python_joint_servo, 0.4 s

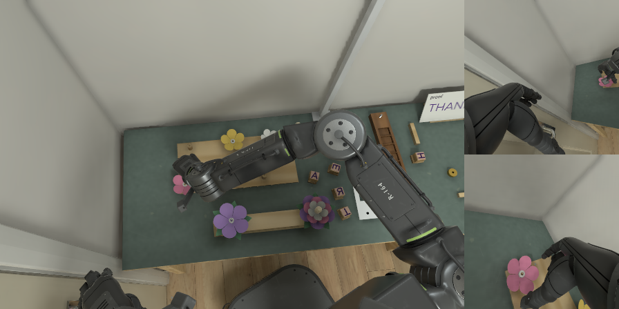R joints 98 3 -117 85 59 -56 88, 561 80 75, 0 0 -100, 98 18 0, 48, tips 13 -2 105, 13 80 106, 5 37 62, -8 34 55, -18 33 50. L joints 27 136 14 137 117 -68 66, 328 269 388, 0 0 -100, -94 -34 0, 81, tips 13 10 103, 18 -89 104, 3 -90 105, -11 -90 102, -24 -88 86. Torso joints 705. Base. Camera 246 120 979, 32 -19 -93, -51 -86 0
right.servo_j([1.706, 0.055, -2.048, 1.475, 1.032, -0.978, 1.544])
right.gripper.move(0.048)
right.move_thumb(0.013, -0.002, 0.105)
right.move_index(0.013, 0.080, 0.106)
right.move_middle(0.005, 0.037, 0.062)
right.move_ring(-0.008, 0.034, 0.055)
right.move_little(-0.018, 0.033, 0.050)
left.servo_j([0.469, 2.382, 0.242, 2.387, 2.043, -1.193, 1.157])
left.gripper.move(0.081)
left.move_thumb(0.013, 0.010, 0.103)
left.move_index(0.018, -0.089, 0.104)
left.move_middle(0.003, -0.090, 0.105)
left.move_ring(-0.011, -0.090, 0.102)
left.move_little(-0.024, -0.088, 0.086)
torso.move(0.705)
base.move(0.000, 0.000, 0.000)

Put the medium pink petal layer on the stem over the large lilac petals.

right.servo_j([1.673, 0.058, -2.049, 1.458, 0.996, -0.952, 1.530])
right.gripper.move(0.041)
right.move_thumb(0.013, 0.004, 0.105)
right.move_index(0.013, 0.074, 0.106)
right.move_little(-0.017, 0.033, 0.050)
left.servo_j([0.468, 2.382, 0.242, 2.389, 2.042, -1.191, 1.158])
base.move(0.000, 0.000, 0.001)
